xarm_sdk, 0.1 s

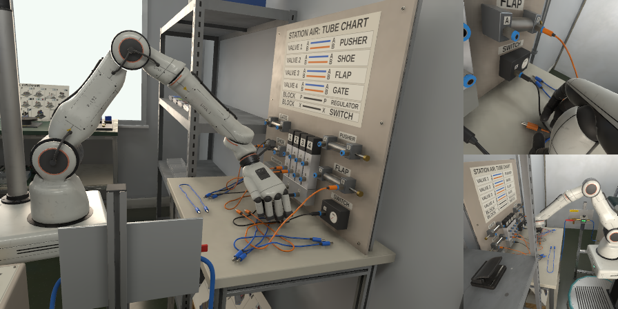R 670 -229 873, 28 -1 -96, -3 -100 0, 11, tips 24 44 154, 24 91 157, 9 61 105, -14 57 94, -30 56 84. Base. Camera 74 -988 1311, 46 85 -24, 88 -46 8
arm.set_servo_cartesian([670.1, -229.3, 872.6, 179.7, -16.0, -1.4])
arm.set_gripper_position(71)
arm.move_thumb(24.1, 43.6, 154.3)
arm.move_index(24.4, 91.0, 156.6)
arm.move_middle(8.8, 61.4, 105.1)
arm.move_ring(-13.8, 57.2, 93.7)
arm.move_little(-29.8, 55.5, 84.3)
base.move(0.0, 0.0, 0.0)

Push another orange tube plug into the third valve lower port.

arm.set_servo_cartesian([674.0, -230.8, 870.0, 179.7, -16.4, 1.0])
arm.set_gripper_position(68)
arm.move_thumb(24.1, 42.4, 153.8)
arm.move_index(24.2, 89.9, 156.3)
arm.move_middle(8.7, 61.5, 105.4)
arm.move_ring(-13.9, 57.2, 93.3)
arm.move_little(-30.3, 55.6, 83.5)
base.move(0.0, 0.1, 0.0)
